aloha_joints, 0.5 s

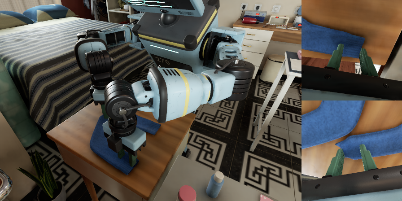R joints 127 6 -85 74 -90 95 -64, 567 15 192, 0 0 -100, 75 66 0, 36. L joints 132 28 -96 64 96 -90 40, 664 227 191, 0 0 -100, -7 100 0, 36. Torso joints 253. Base. Camera 858 478 620, -63 -52 -58, -64 77 1
[2.312, 0.491, -1.669, 1.119, 1.676, -1.564, 0.693, 0.32, 2.219, 0.104, -1.486, 1.287, -1.579, 1.660, -1.109, 0.32, 0.253, 0.000, 0.000, 0.000]

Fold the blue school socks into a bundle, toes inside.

[2.284, 0.485, -1.693, 1.117, 1.673, -1.522, 0.696, 0.32, 2.187, 0.096, -1.506, 1.275, -1.603, 1.630, -1.115, 0.32, 0.255, 0.000, 0.000, 0.000]
